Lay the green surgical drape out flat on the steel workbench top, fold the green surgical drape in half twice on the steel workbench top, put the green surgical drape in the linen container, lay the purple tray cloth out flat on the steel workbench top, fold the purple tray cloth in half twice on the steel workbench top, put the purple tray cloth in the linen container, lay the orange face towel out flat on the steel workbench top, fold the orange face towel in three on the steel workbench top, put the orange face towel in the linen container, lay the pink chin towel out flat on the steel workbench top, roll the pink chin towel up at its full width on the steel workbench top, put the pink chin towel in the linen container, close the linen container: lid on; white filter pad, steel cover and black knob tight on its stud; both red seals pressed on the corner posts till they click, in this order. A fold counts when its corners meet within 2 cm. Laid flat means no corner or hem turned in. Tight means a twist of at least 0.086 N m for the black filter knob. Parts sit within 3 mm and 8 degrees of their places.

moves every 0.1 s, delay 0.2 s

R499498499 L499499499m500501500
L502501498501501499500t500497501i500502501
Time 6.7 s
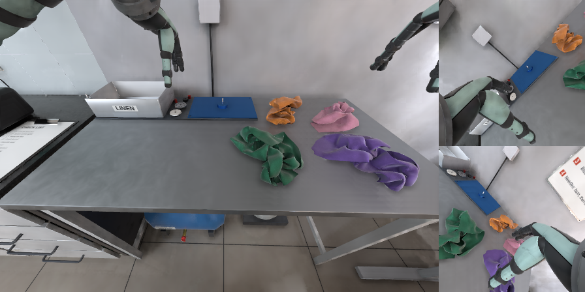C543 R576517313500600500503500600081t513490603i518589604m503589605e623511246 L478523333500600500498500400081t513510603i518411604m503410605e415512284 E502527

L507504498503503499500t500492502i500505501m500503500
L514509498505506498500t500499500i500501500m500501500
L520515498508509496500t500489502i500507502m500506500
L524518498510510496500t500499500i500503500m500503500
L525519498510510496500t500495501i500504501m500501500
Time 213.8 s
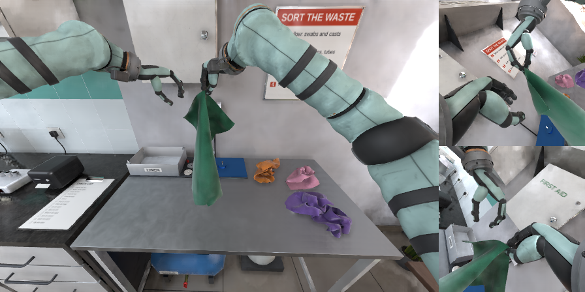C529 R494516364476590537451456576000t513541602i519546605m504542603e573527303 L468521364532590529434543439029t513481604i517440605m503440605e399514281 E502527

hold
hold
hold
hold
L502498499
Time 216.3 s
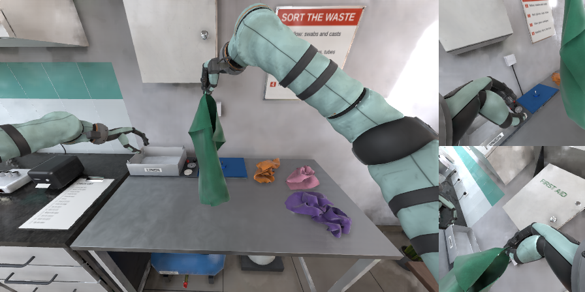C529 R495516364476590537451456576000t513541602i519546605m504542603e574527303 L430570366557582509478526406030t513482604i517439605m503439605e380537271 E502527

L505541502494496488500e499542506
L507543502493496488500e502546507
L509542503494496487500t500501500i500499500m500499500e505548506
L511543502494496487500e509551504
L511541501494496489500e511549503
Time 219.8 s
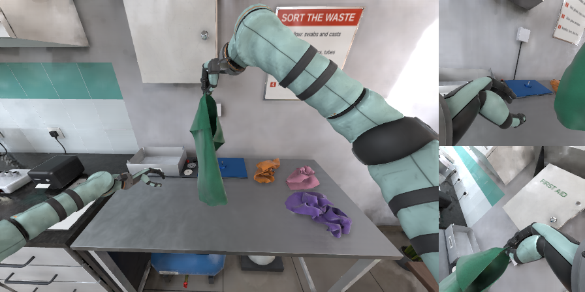C529 R494516364476590537451456576000t513541602i519546605m504542603e574527303 L438610369584554503497509400033t513483604i517437605m503437605e384577275 E502527

hold
hold
hold
hold
hold
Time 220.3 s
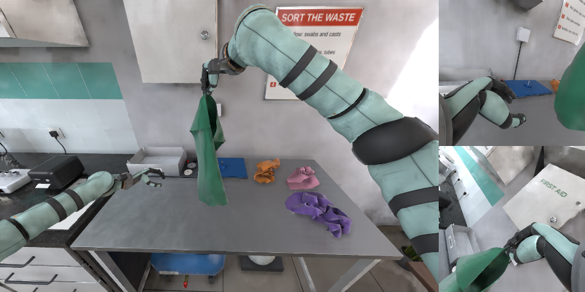C529 R494516364476590537451456576000t513541602i519546605m504542603e574527303 L438610369584554503497509400033t513483604i517437605m503437605e384577275 E502527

hold
hold
hold
hold
hold
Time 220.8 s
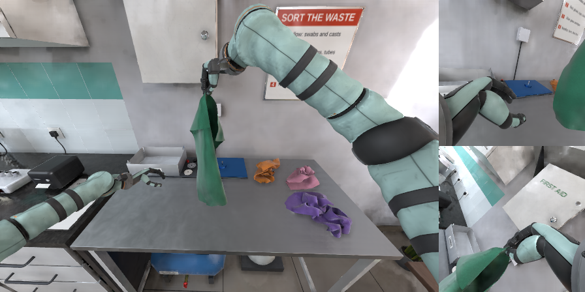C529 R494516364476590537451456576000t513541602i519546605m504542603e574527303 L438610369584554503497509400033t513483604i517437605m503437605e384577275 E502527

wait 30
Le503510499
Le507521497
Le510526497
Le512526497
Le514528498
Le516527499
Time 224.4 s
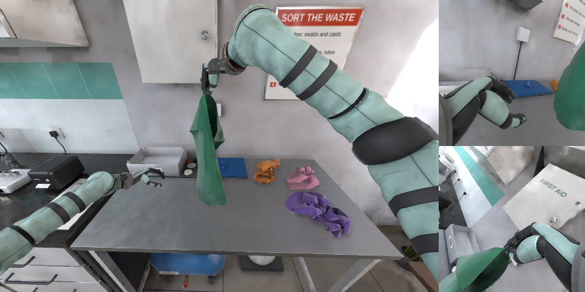C529 R494516364476590537451456576000t513541602i519546605m504542603e574527303 L438610369584554503497509400033t513483604i517437605m503437605e387584273 E502527

L501496497499498500500
L502492494498495500500e497501494
L502489490497492501500
L503484488495490502500
L504482487494489502500
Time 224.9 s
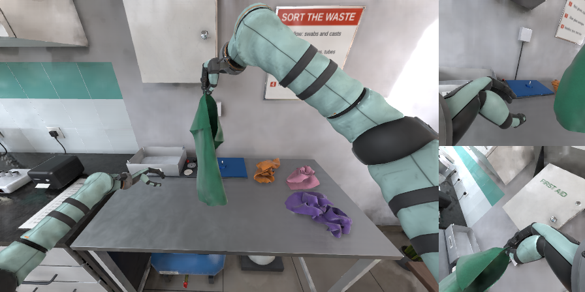C529 R494516364476590537451456576000t513541602i519546605m504542603e574527303 L438609368584554505501507400033t513483604i517437605m503437605e390593270 E502527

L505481487494488501500
L506481487493488501500
L506481488493488501500
L507480488494488502500
L508478488494488502500
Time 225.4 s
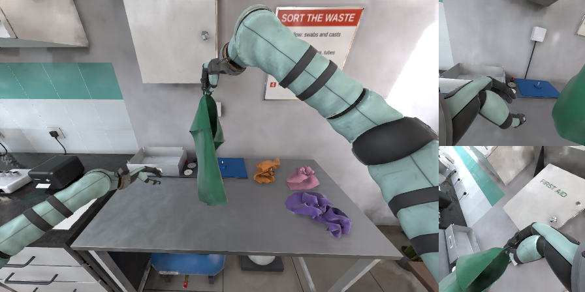C529 R495517364476590537451456576000t513541602i519546605m504542603e574527303 L440600362579558518525496403033t513483604i517437605m503437605e379579265 E502527

L508478489493488501500
L509478489493488501500
L509478489494488502500
L510478489494488502500
L511477489494488501500
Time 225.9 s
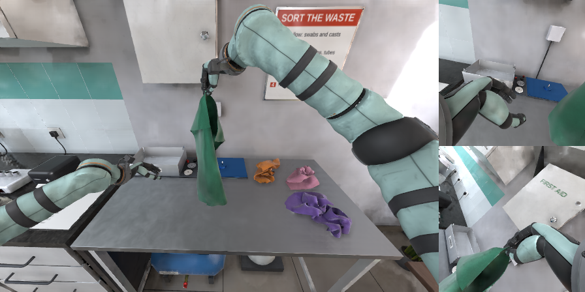C529 R494517364476590537451456576000t513541602i519546605m504542603e574527303 L444589356572564528547486413033t513483604i517437605m503437605e378570267 E502527

L512477490495489501500i500501500m500501500
L515475490500491500500t500497500
L520472489505493499500t500499500m500502500
L525469488507494499500t500498500i500501500
L529468488507495499500t500493499i500505499m500503499
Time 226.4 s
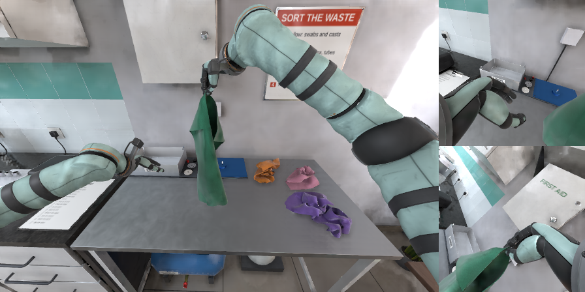C529 R494517364476590537451456576000t513541602i519546605m504542603e574527303 L450577351564566539564482425032t513482604i517438605m503438605e381563274 E502527

L528472490506496499500t500501500i500499500m500501500
L524478493504497499500t500495500i500503500m500502500
L523481494504498500500t500502501i500499501m500500501e520501522
L524480493504498500500t500498500i500501500m500501500e544547533
L522481493504498499500t500502500i500501500e579591537
